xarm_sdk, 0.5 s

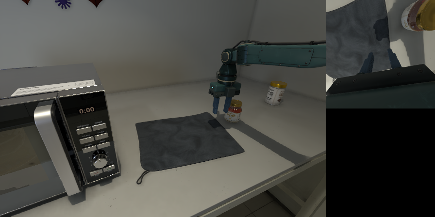R 540 16 101, -1 1 -100, -17 -99 0, 40. Camera 104 464 406, 82 -35 -46, -39 -92 0
arm.set_servo_cartesian([540.2, 16.2, 101.0, -179.7, 0.4, -9.9])
arm.set_gripper_position(310)

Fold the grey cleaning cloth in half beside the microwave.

arm.set_servo_cartesian([541.6, 14.2, 88.5, -179.8, 0.2, -9.9])
